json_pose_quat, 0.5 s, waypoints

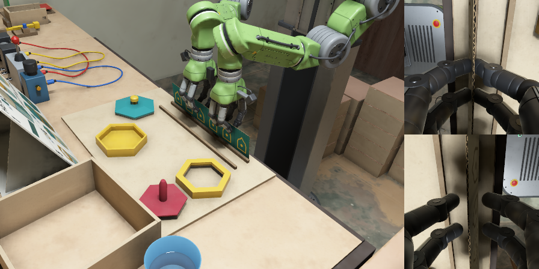R 395 -12 82, 0 0 -100, -100 0 0, 22, tips 18 -19 147, 18 19 147, -18 19 147, -18 -18 147. L 395 119 82, -8 1 -100, 100 0 -8, 0, tips 18 6 146, 18 -6 146, -18 -5 147, -18 7 146. Base. Camera 986 700 634, -53 -61 -58, -78 62 7
{"right": {"position": [0.395, -0.012, 0.082], "rotation": [0.002, -0.707, 0.707, 0.000], "gripper": 0.022, "thumb": [0.018, -0.019, 0.147], "index": [0.018, 0.019, 0.147], "middle": [-0.018, 0.019, 0.147], "ring": [-0.018, -0.018, 0.147]}, "left": {"position": [0.395, 0.119, 0.082], "rotation": [0.031, -0.707, -0.706, 0.027], "gripper": 0.000, "thumb": [0.018, 0.006, 0.146], "index": [0.018, -0.006, 0.146], "middle": [-0.018, -0.005, 0.147], "ring": [-0.018, 0.007, 0.146]}, "base": [0.000, 0.000, 0.000]}

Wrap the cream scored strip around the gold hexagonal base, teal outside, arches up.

{"right": {"position": [0.395, -0.012, 0.081], "rotation": [0.003, -0.707, 0.708, 0.000], "gripper": 0.004, "thumb": [0.018, -0.010, 0.147], "index": [0.018, 0.009, 0.147], "middle": [-0.018, 0.010, 0.147], "ring": [-0.018, -0.007, 0.147]}, "left": {"position": [0.393, 0.120, 0.081], "thumb": [0.018, -0.024, 0.126], "index": [0.018, 0.035, 0.114], "middle": [-0.018, 0.036, 0.114], "ring": [-0.018, -0.032, 0.116]}}
